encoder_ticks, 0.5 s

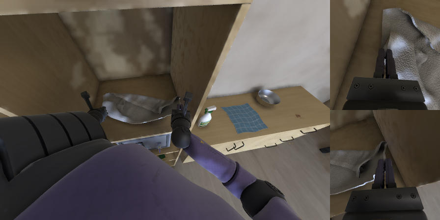R joints 39 3 -85 96 -22 -64 -109, 343 156 1361, 80 45 -39, 49 -87 0, 3. L joints -44 29 33 99 -6 -32 -117, 161 516 1269, 47 67 -58, 81 -59 -2, 3. Torso joints 835. Head 35 55. Camera 73 48 1748, 47 33 -82, 57 -82 0
2488,2086,1083,3140,1796,1325,812,3,1548,2379,2421,3169,1978,1679,715,3,835,2445,2674

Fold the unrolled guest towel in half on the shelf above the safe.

2521,2084,1107,3237,1783,1252,782,0,1558,2220,2516,3419,1735,1541,718,1,835,2446,2674
